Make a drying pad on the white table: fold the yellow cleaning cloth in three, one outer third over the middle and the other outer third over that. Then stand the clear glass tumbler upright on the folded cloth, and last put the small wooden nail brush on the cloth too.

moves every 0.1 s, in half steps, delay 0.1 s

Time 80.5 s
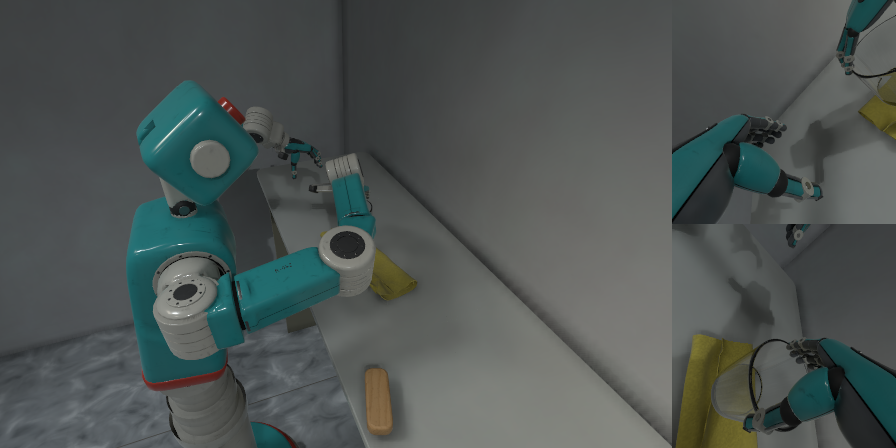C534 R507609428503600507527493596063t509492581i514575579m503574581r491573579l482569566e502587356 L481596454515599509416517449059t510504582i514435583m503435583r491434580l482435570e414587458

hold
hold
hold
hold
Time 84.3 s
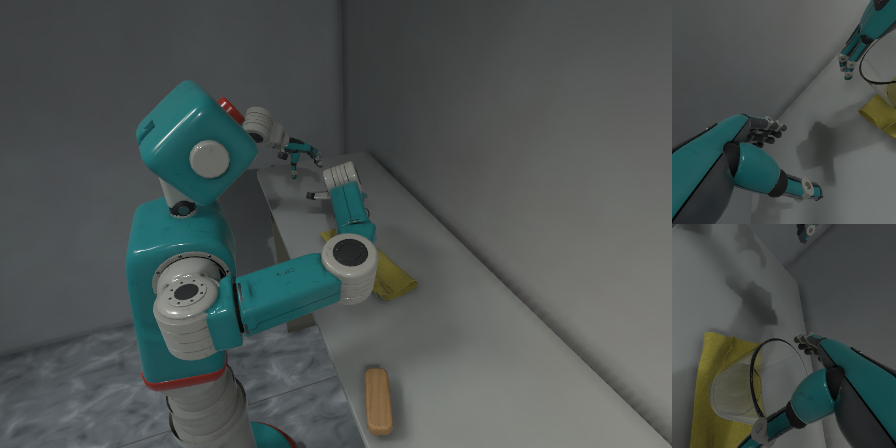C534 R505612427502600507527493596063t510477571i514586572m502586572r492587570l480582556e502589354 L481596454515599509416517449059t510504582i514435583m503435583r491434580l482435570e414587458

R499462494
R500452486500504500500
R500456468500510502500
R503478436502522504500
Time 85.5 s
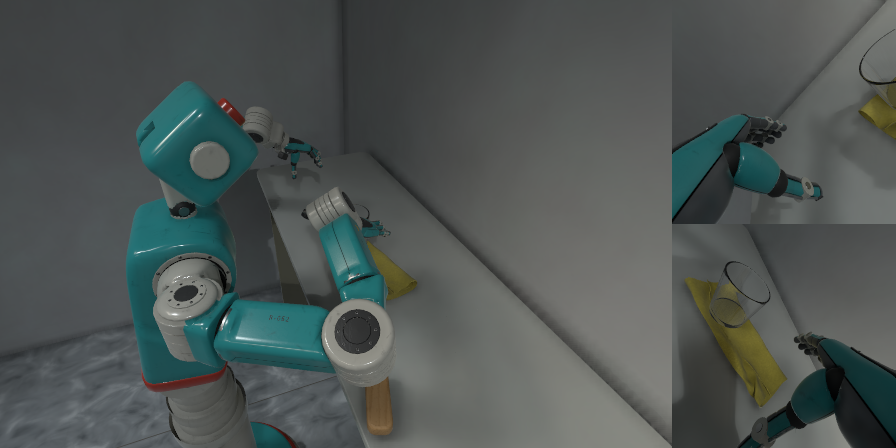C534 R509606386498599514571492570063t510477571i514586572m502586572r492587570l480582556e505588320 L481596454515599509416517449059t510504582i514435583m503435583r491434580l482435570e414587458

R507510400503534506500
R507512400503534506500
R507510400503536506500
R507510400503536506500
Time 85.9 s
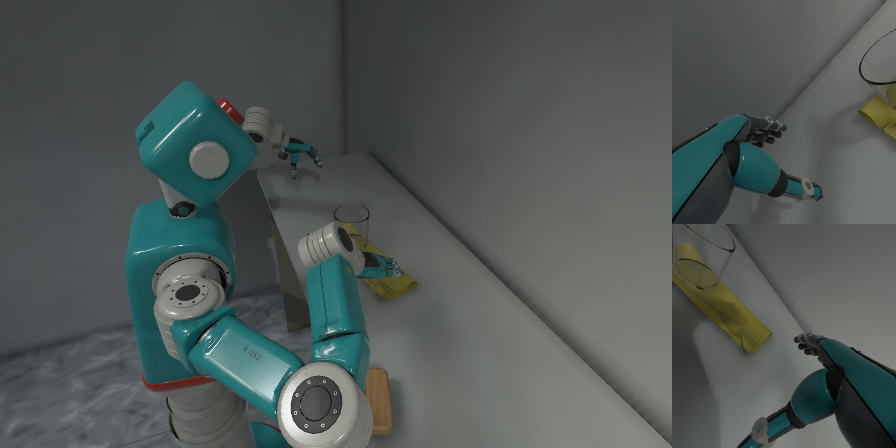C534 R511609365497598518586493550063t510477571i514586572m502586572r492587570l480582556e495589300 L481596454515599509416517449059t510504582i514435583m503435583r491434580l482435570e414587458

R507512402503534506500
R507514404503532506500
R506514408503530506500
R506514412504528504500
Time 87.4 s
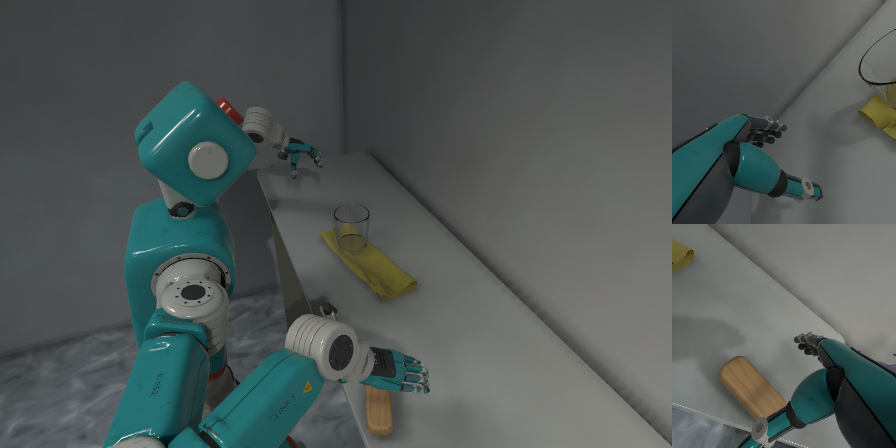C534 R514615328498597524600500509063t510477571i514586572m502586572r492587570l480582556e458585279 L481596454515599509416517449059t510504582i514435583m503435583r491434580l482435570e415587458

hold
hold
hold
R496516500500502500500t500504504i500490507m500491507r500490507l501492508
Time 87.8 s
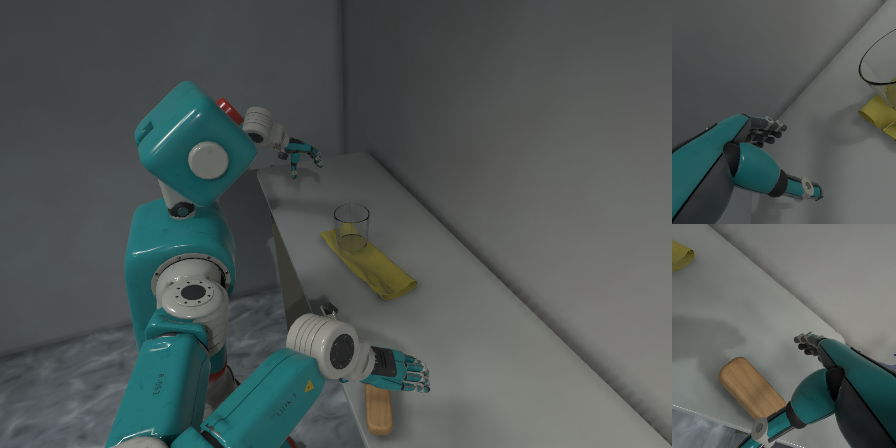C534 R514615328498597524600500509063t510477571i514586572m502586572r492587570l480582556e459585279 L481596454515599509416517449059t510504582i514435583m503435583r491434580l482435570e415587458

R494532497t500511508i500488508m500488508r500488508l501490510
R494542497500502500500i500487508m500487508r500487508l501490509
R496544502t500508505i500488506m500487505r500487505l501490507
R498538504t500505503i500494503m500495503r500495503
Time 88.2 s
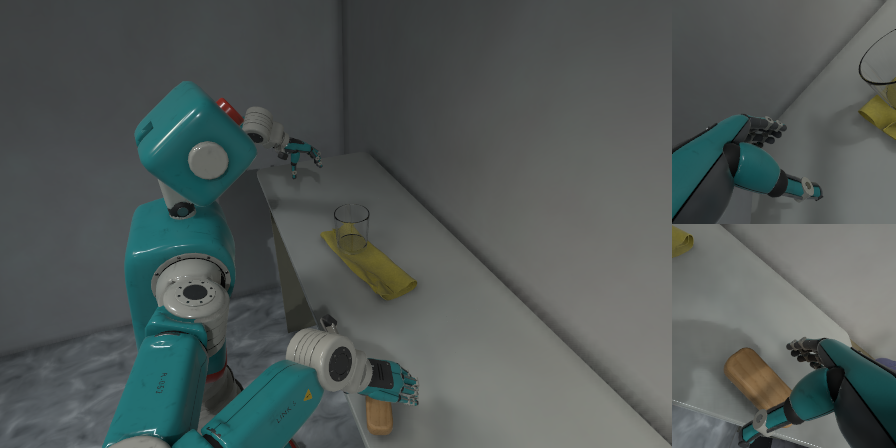C534 R513622328498597524600500508063t510486578i514573580m502573581r492574578l481572566e458585279 L481596454515599509416517449059t510504582i514435583m503435583r491434580l482435570e415587458

R500528502t500508503i500495502m500496501r500496501
R498514500t500507502i500499500r500497500
Rt500515503i500496501m500495500r500497500
Rt500501500i500499500m500499500
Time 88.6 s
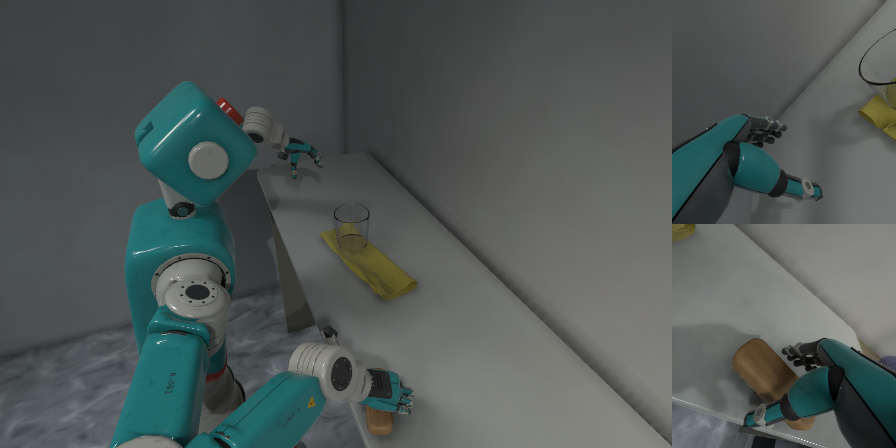C534 R513627328498597524600500508062t510495582i514566583m502567583r492567580l482566569e459585279 L481596454515599509416517449059t510504582i514435583m503435583r491434580l482435570e415587458

Rt501512502i500493501m500495500
Rt500496499i500503499m500501500
Rt500501499i500502498m500495500r500495500l500496502
Rm500495500
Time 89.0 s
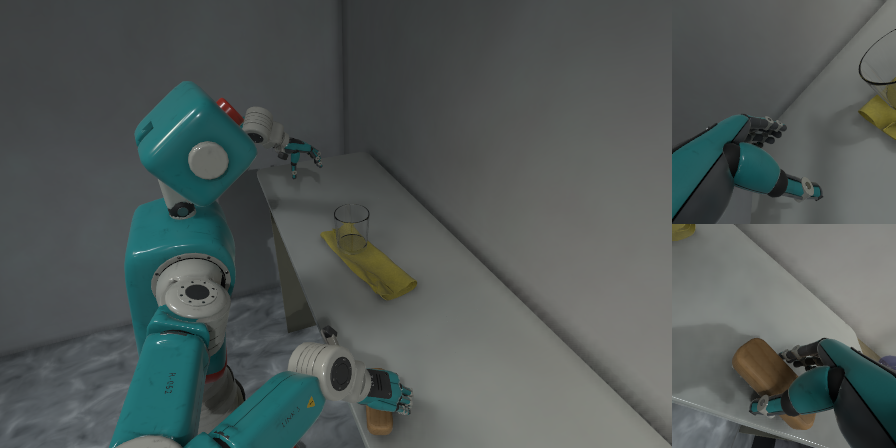C534 R513627328498597524600500508052t510501583i514560584m502565583r492566580l482566569e459585279 L481596454515599509416517449059t510504582i514435583m503435583r491434580l482435570e415587458

Rt500502500m500495500r500495500l500496502
Rt500504500i500497500m500495500r500495500l500496502
Rt500505500i500494500m500495500r500495500l500495501
Rt500503500m500495500r500495500l500495501
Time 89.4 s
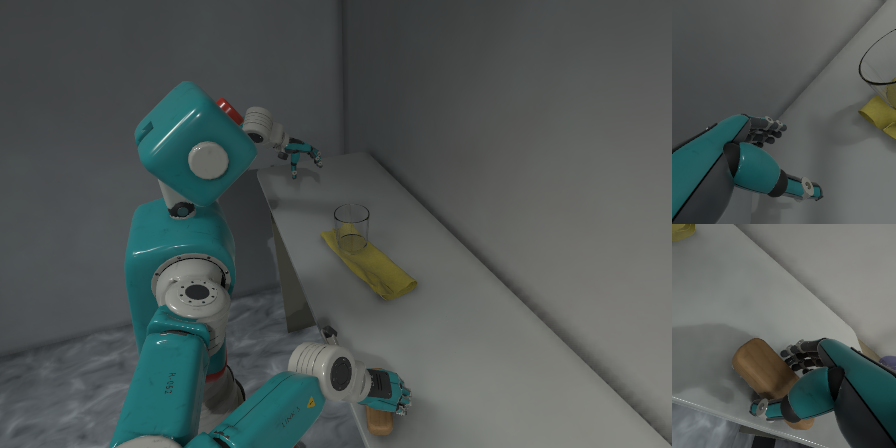C534 R513627328498597524600500508047t510503582i514561583m503558583r492559580l482560572e459585279 L481596454515599509416517449059t510504582i514435583m503435583r491434580l482435570e415587458

Rt500504500i500496500m500495500r500495500l500495500
Rt500504500i500495500m500495500r500495500l500496500
Ri500495500m500495500r500495500l500496500
Rt500504500i500495500m500494500r500495500l500496500
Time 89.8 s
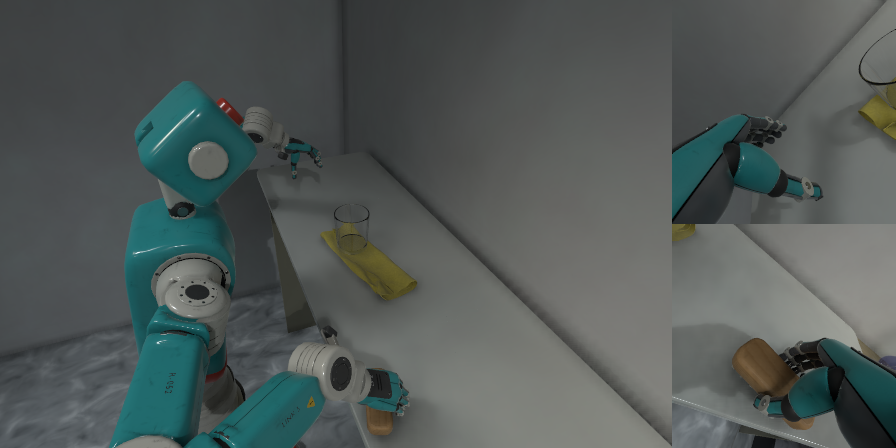C534 R513627328498597524600500508036t510507582i513554583m503552583r492553580l482553572e459585279 L481596454515599509416517449059t510504582i514435583m503435583r491434580l482435570e415587458

Rt500499500i500495500m500499500r500495500l500496500
Ri500495500r500495500l500496500
Rt500504500i500499500m500498499r500495500l500496500
Rt501515498i500497499m500495499r500497500
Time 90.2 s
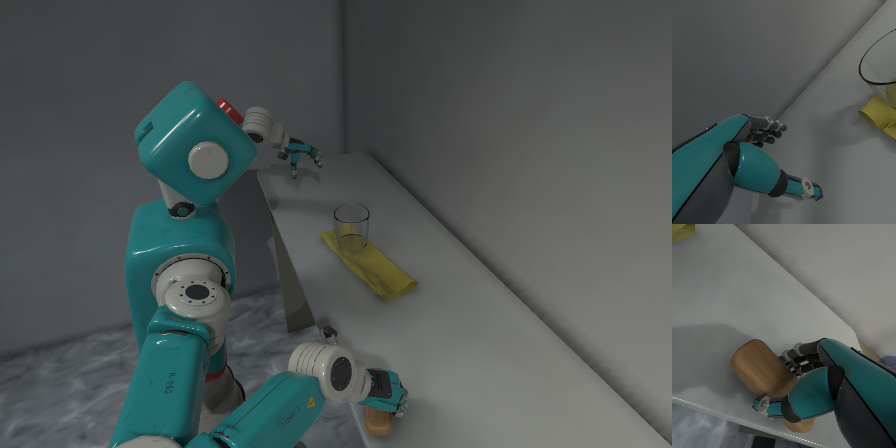C534 R513627328498597524600500508035t510505582i513550583m502550583r492547581l482548572e459585279 L481596454515599509416517449059t510504582i514435583m503435583r491434580l482435570e415587458

Rt502524495i500493498m500493498
Rt501524494i500490498r500497499
Rt500524494i500488498m501492498r500496499l500498500
Rm501491498
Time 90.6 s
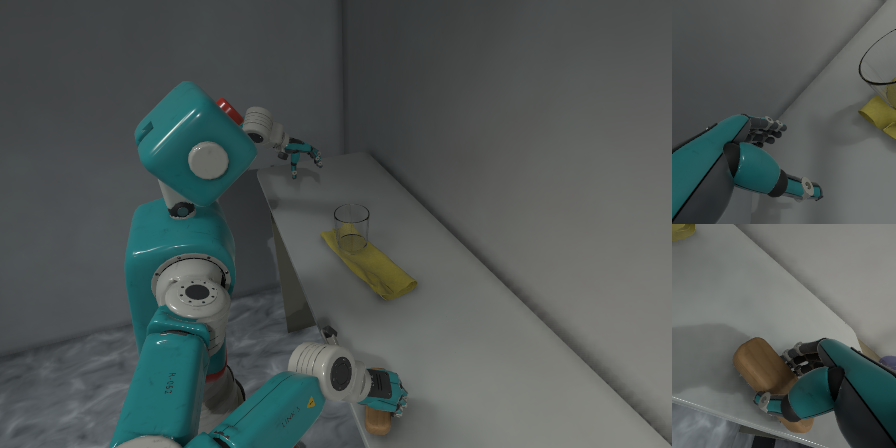C534 R513627328498597524600500508031t511509582i513551583m502549583r492547581l482546572e459585279 L481596454515599509416517449059t510504582i514435583m503435583r491434580l482435570e415587458

hold
Rt499523494
hold
R498496500
R500480500e504508500
R500462504
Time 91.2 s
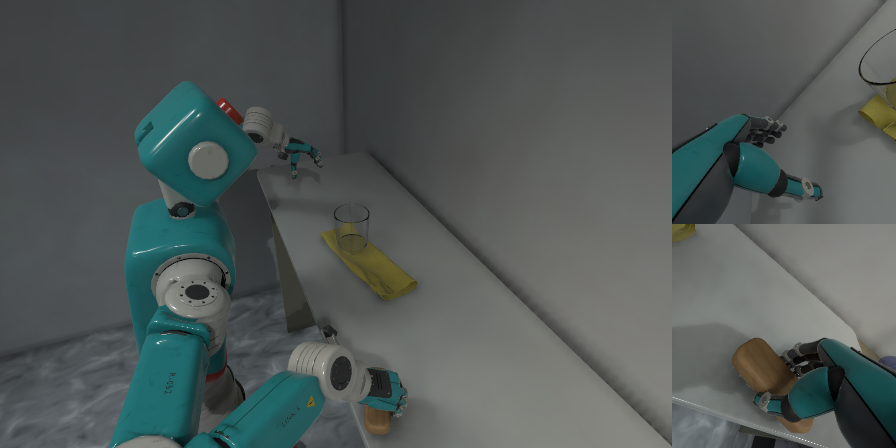C534 R513626328498597524600500508031t511508582i514550583m503548583r491547581l482546572e459585279 L481596454515599509416517449059t510504582i514435583m503435583r491434580l482435570e415587458

R501448524500494500500
R504446551500488500500t498523494r501496499
R509464578500482500500
R511484596500478500500
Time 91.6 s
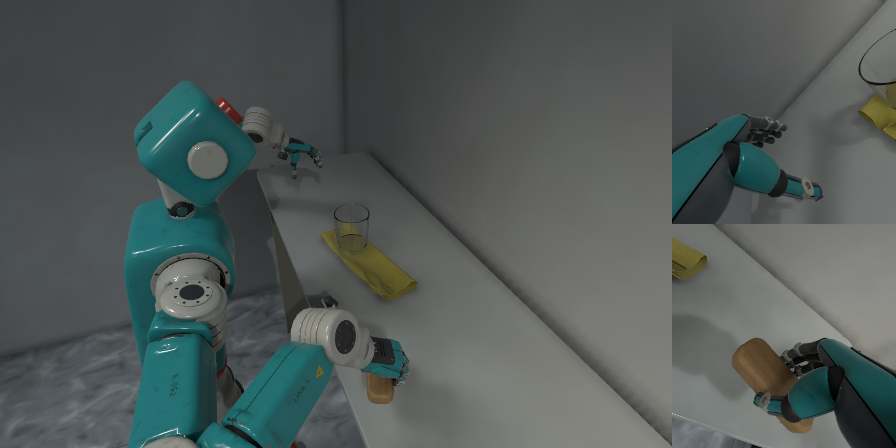C534 R514616336497597524599500514031t511508582i514550583m503548583r492547581l482546572e464587280 L481596454515599509416517449059t510504582i514435583m503435583r491434580l482435570e414587458

R513494604500476500500
R512496606500476500500
R512496606500476500500
R510496606500476500500e579506585
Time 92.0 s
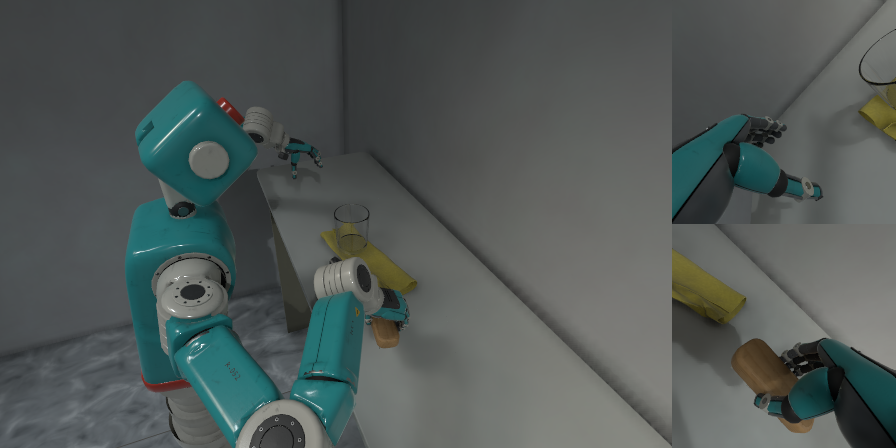C534 R517615358492597522595500531031t510508582i514549583m503548583r492547581l482546572e487591291 L481596454515599509416517449059t510504582i514435583m503435583r491434580l482435570e414587458

R510496606502476500500
R512496606502476498500
R512498606502476498500l501498500
R513498604500476500500
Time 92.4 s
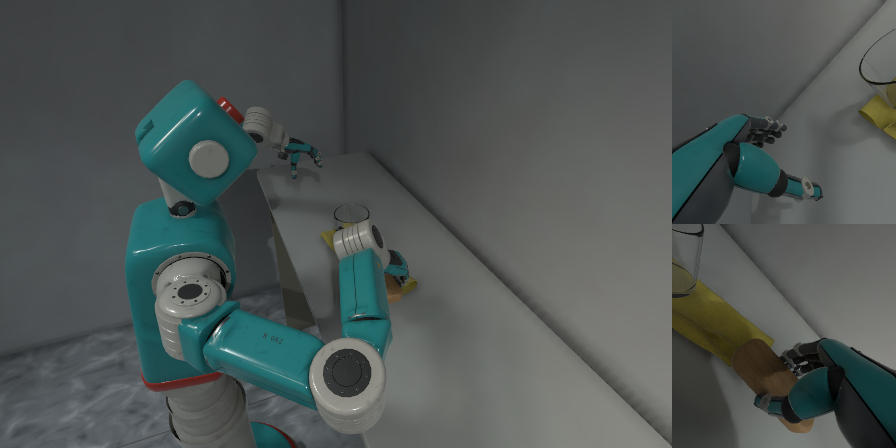C534 R520615381488597521588500547031t510508582i514549583m503548583r492547581l482546572e501592310 L481596454515599509416517449059t510504582i514435583m503435583r491434580l482435570e414586458

R510504594500478500500
R509514580502482500500
R506528555502488500500
R501538530502494498500
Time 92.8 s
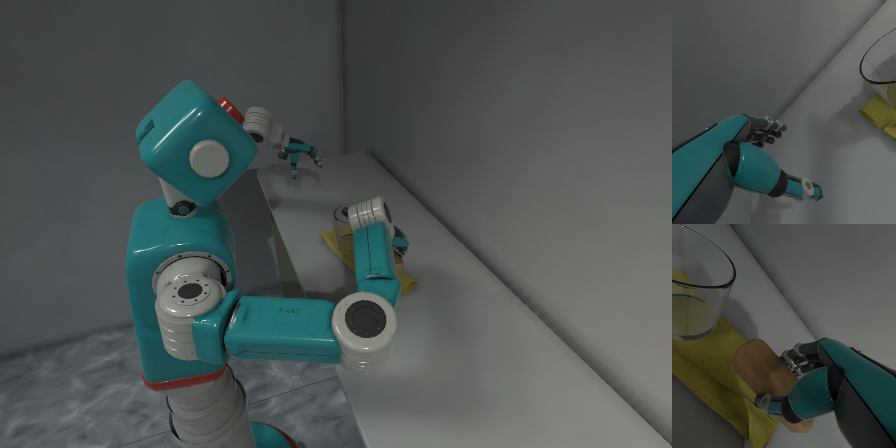C534 R522617400485597519581501559031t510508582i514549583m503548583r492547581l482546573e506593328 L481596454515599509416517449059t510504582i514435583m503435583r491434580l482435570e414586458

R495534509
R490524497500498500500
R491514493
R493510493
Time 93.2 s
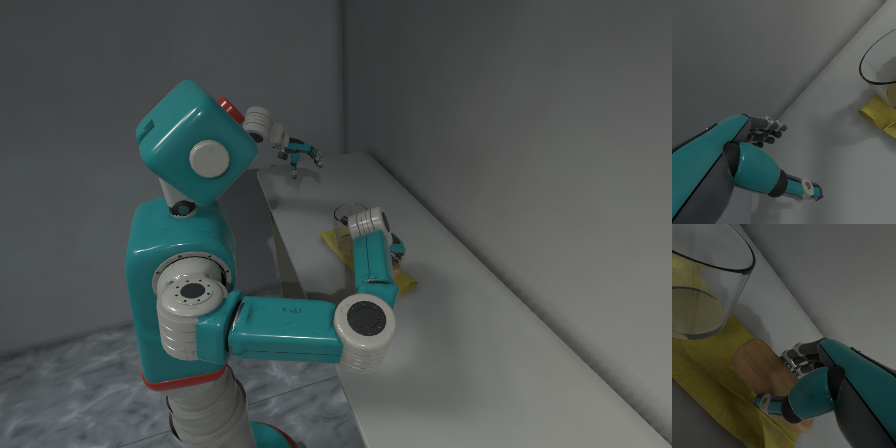C534 R522623402485597519579501561031t510508582i514549583m503548583r492547581l482546573e506597331 L481596454515599509416517449059t510504582i514435583m503435583r491434580l482435570e414586458

R495506493
hold
R498498498
hold
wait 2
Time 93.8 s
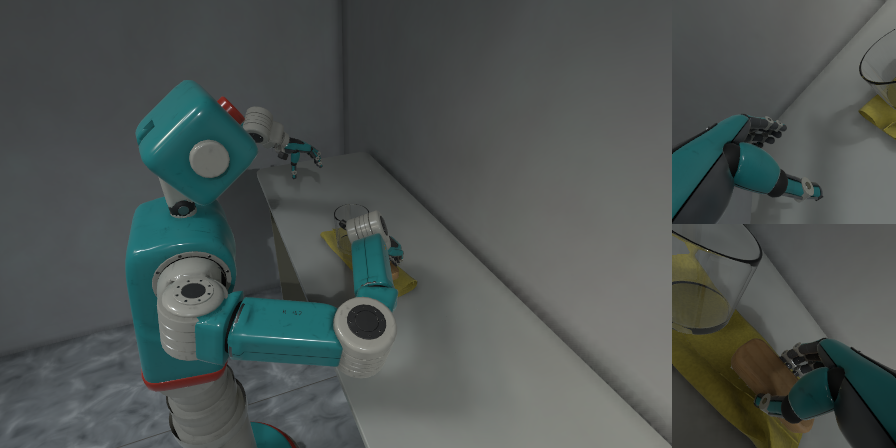C534 R521625402485597519579501561031t510508582i514549583m503548583r492547581l482546573e506598331 L481596454515599509416517449059t510504582i514435583m503435583r491434580l482435570e414586458

R498498496
hold
R498498496
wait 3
R496504498
R496508498
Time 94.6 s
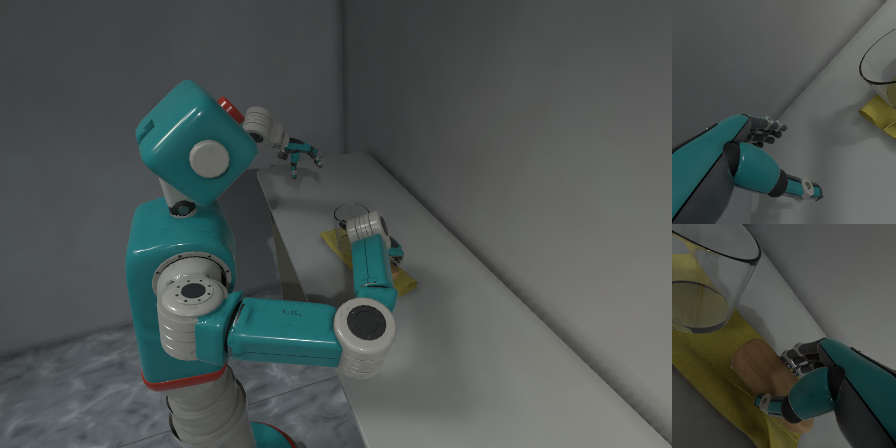C534 R521625402485597519579501561031t510508582i514549583m503548583r492547581l482546573e506598330 L481596454515599509416517449059t510504582i514435583m503435583r491434580l482435570e414586458

R496510496502500498500
R496510496
R496508498
R498498498
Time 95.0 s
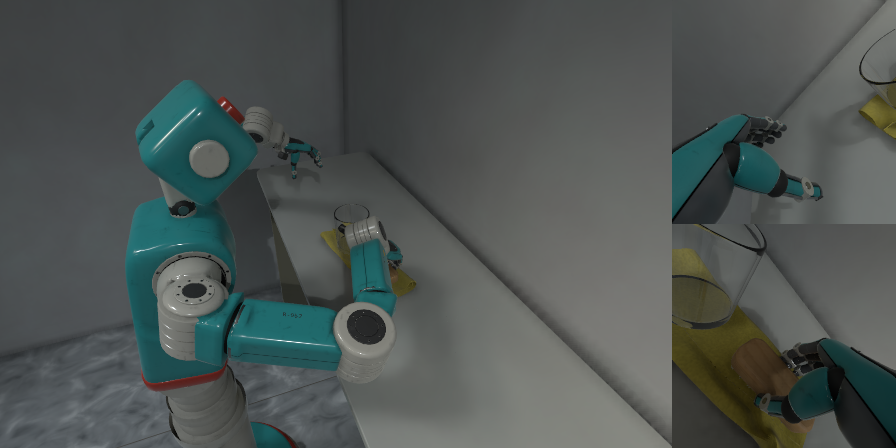C534 R521627401486597520579499561031t510508582i514549583m503548583r492547581l482546573e506599330 L481596454515599509416517449059t510504582i514435583m503435583r491434580l482435570e414586458

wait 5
Rt499517497i500493499m500494498r500497499l500499500
Rt500505500i500498500m500498500r500499500
Rt500499500i500501500m500501500r500501500l500501500
Rt500497500i500503500m500504500r500504500l500504500
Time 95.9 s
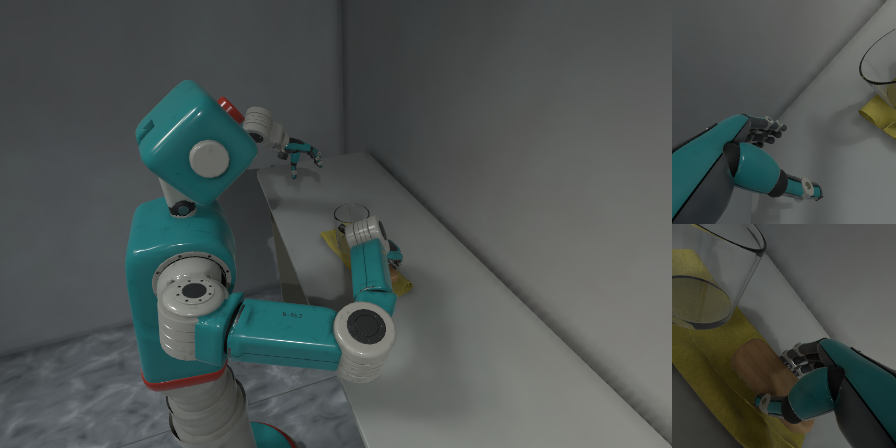C534 R521626401485597519579500561032t510507582i514550583m503548583r492547581l482546573e506599330 L481596454515599509416517449059t510504582i514435583m503435583r491434580l482435570e414586458

Rt500496500i500506500m500507500r500507500l499506500
Rt500485498i500517499m500519499r500518499l498520496
Rt500489499i500514499m500515499l499518496
Rt500494499i500509499r500511499l501512496
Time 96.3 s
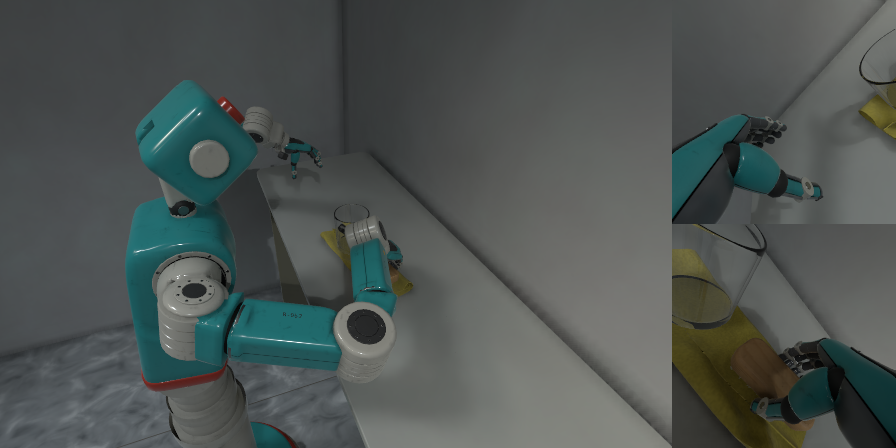C534 R521627401485597519579500561047t510500582i514558583m503558583r492556581l481555572e506599330 L481596454515599509416517449059t510504582i514435583m503435583r491434580l482435570e414586458

Rt500500501i500502500m500502500r500504500
hold
hold
hold
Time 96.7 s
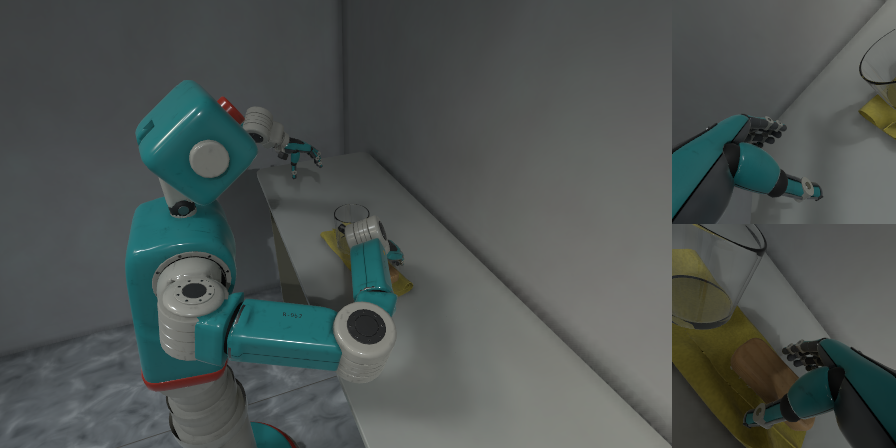C534 R521627401485597519579500561063t510494582i514567582m503567583r492567580l482567569e506599330 L481596454515599509416517449059t510504582i514435583m503435583r491434580l482435570e414586458

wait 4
R498496498
R500482498
R500468496
R501454492
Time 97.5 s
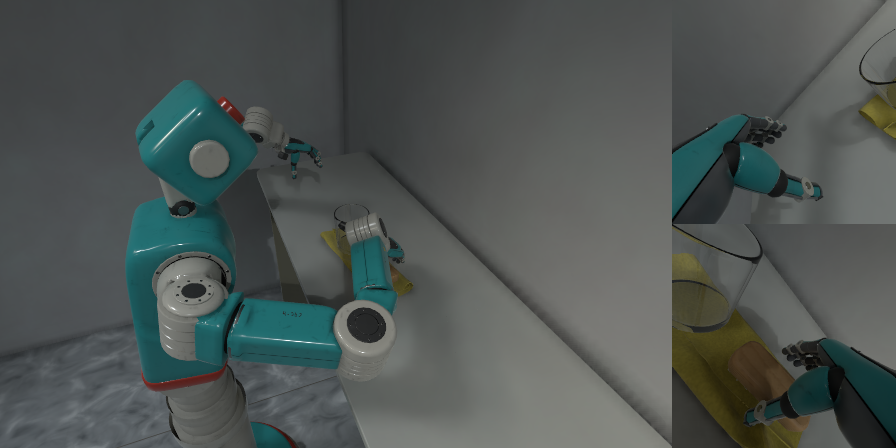C534 R521623401485597519579500561062t510495582i514567583m503567583r492567580l482567568e506598330 L481596454515599509416517449059t510504582i514435583m503435583r491434580l482435570e414586458

R500444486500502500500
R494440467497506494500
R486442446495512489500
R479446431494516485500
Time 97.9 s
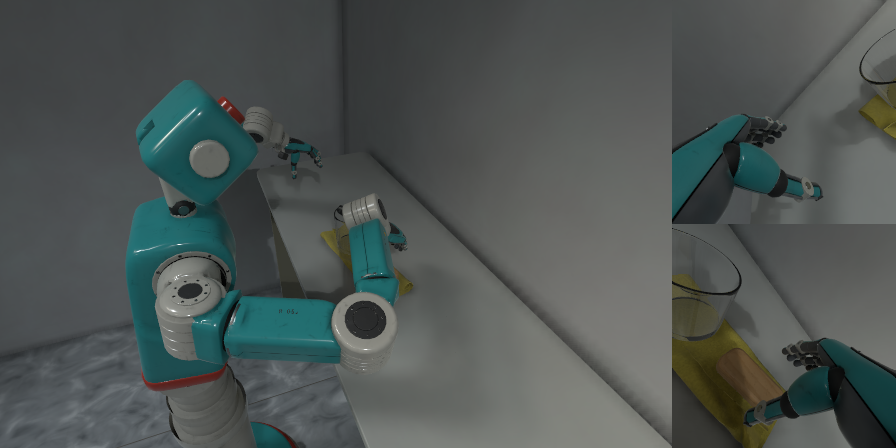C534 R520613397489598518581498559062t510495582i514567583m503567583r492567580l482567568e506593328 L481596454515599509416517449059t510504582i514435583m503435583r491434580l482435570e414586458

R478448423492518483500
R477452419490518481500
R477454419490518481500
R477460421492518483500
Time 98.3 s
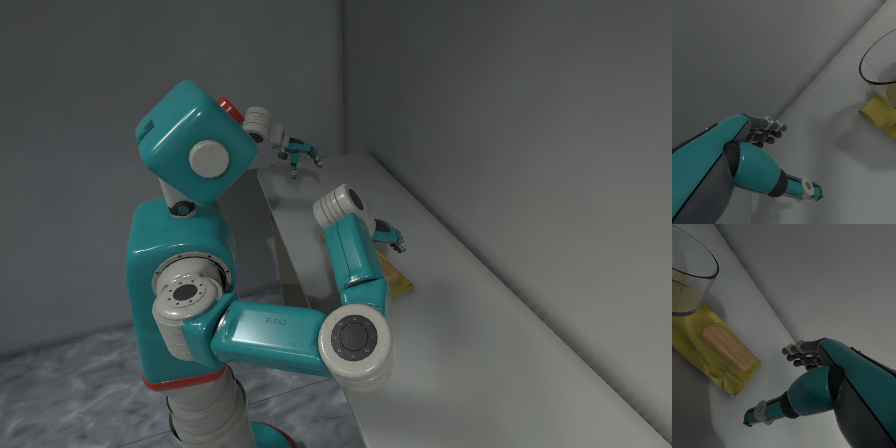C534 R516602381504599513587490548062t510495582i514567583m503567583r492567580l482567568e504587318 L481596454515599509416517449059t510504582i514435583m503435583r491434580l482435570e414586458

R478466427494516485500
R481478437493512489500e477482455
R487490452495508493500
R493496473
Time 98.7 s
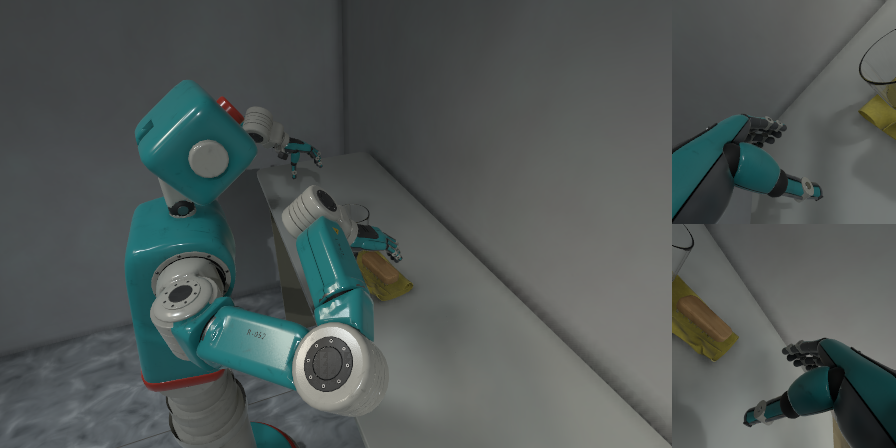C534 R513596366515599508590483540062t510495582i514567583m503567583r492567580l482567568e500582307 L481596454515599509416517449059t510504582i514435583m503435583r491434580l482435570e414586458

R497498490498502498500
hold
R498498500500500500500
hold
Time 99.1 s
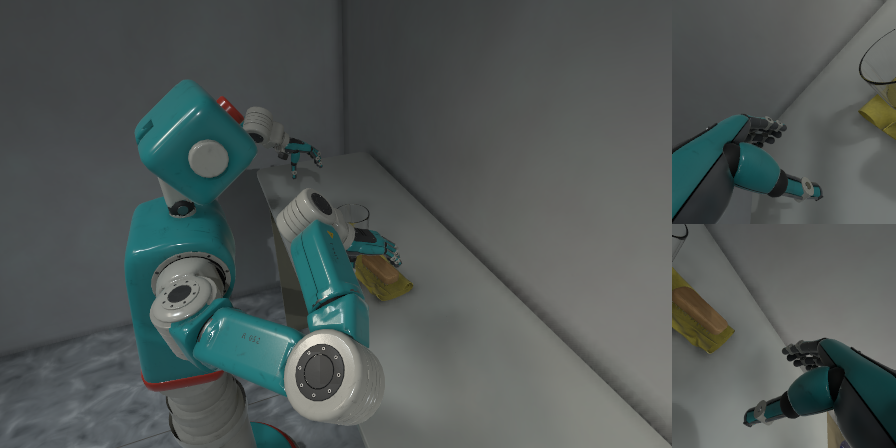C534 R512596364516598506591483538062t510495582i514567583m503567583r492567580l482567568e498582305 L481596454515599509416517449059t510504582i514435583m503435583r491434580l482435570e414586458

hold
hold
hold
hold
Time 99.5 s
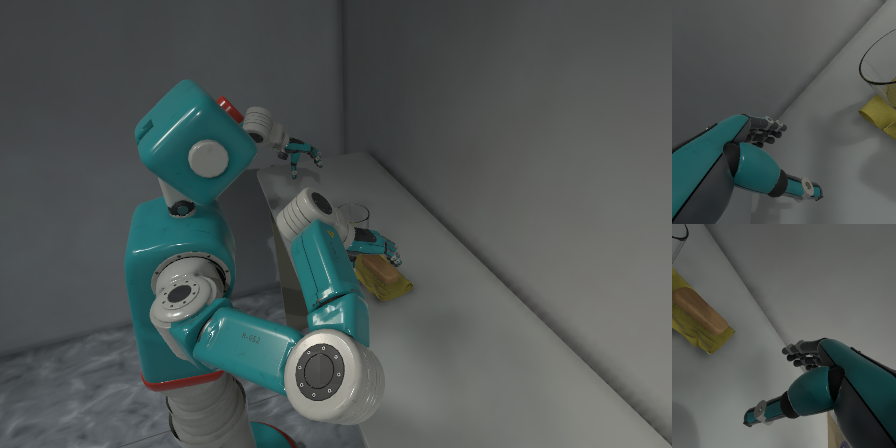C534 R512596364516599506591483538062t510495582i514567583m503567583r492567580l482567568e498582305 L481596454515599509416517449059t510504582i514435583m503435583r491434580l482435570e414586458

hold
hold
hold
hold
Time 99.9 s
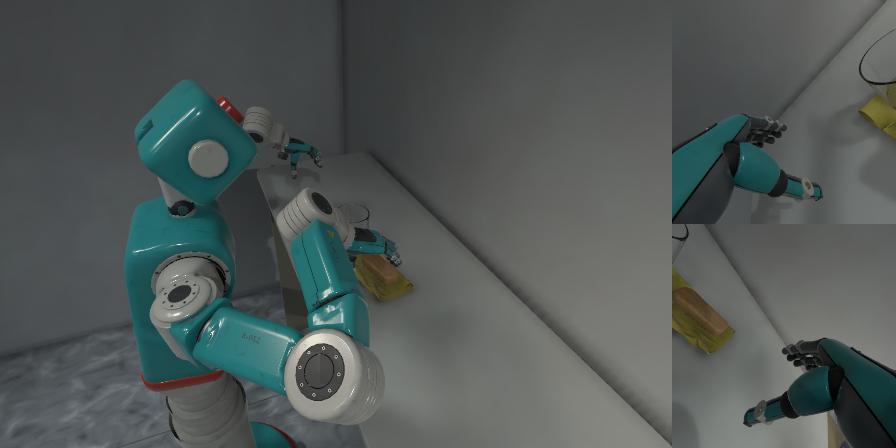C534 R512596364516599506591483539062t510495582i514567583m503567583r492567580l482567568e498582305 L481596454515599509416517449059t510504582i514435583m503435583r491434580l482435570e414586458

done
